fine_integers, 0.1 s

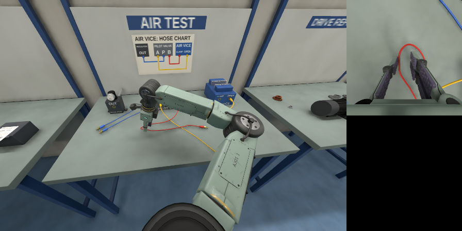R 652 249 56, 9 25 -96, 99 6 11, 30. Base. Head 11 40. Camera 240 17 512, 75 15 -64, 20 -98 0
65225,24933,5648,-20438,-22078,-3751,3004,0,0,0,1964,6986

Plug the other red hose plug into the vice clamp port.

65263,23929,7486,-22068,-20620,-4076,3005,-14,-3,-1,1984,6986
